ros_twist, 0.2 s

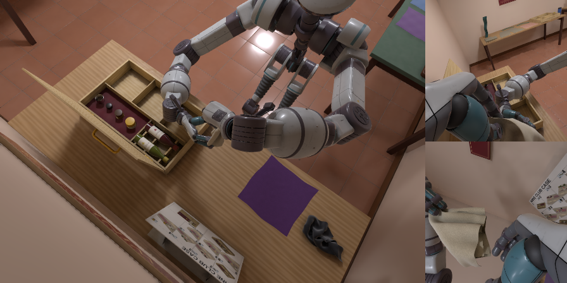R 697 -32 1197, -53 81 26, 84 55 0, 44, tips 21 25 153, 30 90 154, 6 90 155. L 760 -3 1384, -26 1 -97, 2 100 1, 0, tips 21 -50 151, 30 -69 153, 6 -68 153. Base. Camera 1155 171 2197, -37 -18 -91, -59 81 8

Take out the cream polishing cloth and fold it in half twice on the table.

right_twist: {linear: {x: 0.000, y: 0.000, z: 0.000}, angular: {x: 0.00, y: 0.00, z: 0.00}}
right_gripper: {position: 0.045}
right_thumb: {thumb_x: 0.000, thumb_y: 0.000, thumb_z: 0.000}
right_index: {index_x: 0.000, index_y: 0.000, index_z: 0.000}
right_middle: {middle_x: 0.000, middle_y: 0.000, middle_z: 0.000}
left_twist: {linear: {x: 0.000, y: 0.000, z: 0.000}, angular: {x: 0.00, y: 0.00, z: 0.00}}
left_gripper: {position: 0.000}
left_thumb: {thumb_x: 0.000, thumb_y: 0.000, thumb_z: 0.000}
left_index: {index_x: 0.000, index_y: 0.000, index_z: 0.000}
left_middle: {middle_x: 0.000, middle_y: 0.000, middle_z: 0.000}
cmd_vel: {linear: {x: 0.000, y: 0.000}, angular: {z: 0.00}}
